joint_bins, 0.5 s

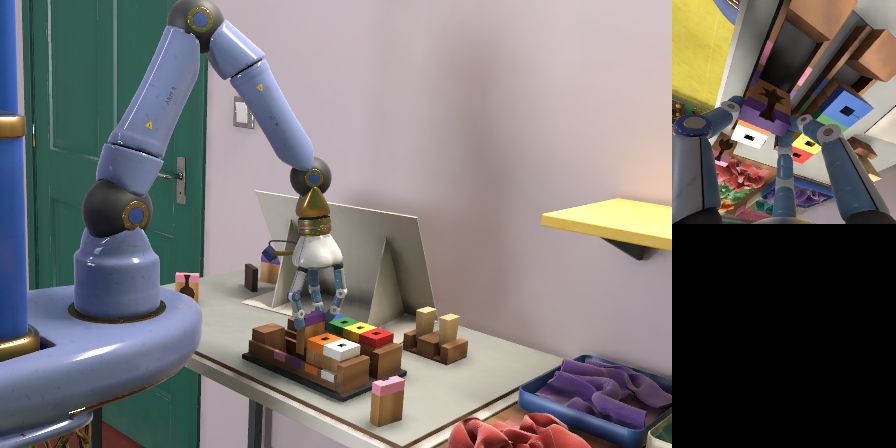R joints -1 19 -31 131 8 26 -35, 367 -186 125, 4 -14 -99, 100 0 4, 35, tips 0 -56 149, 8 7 148, -8 7 148. Torso joints 575. Base. Camera -635 -1109 574, 73 65 -20, 68 -74 6

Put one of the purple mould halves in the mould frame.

131 131 130 128 130 125 126 36 128 128 128 128 128 128 128 128 128 128 128 128 128
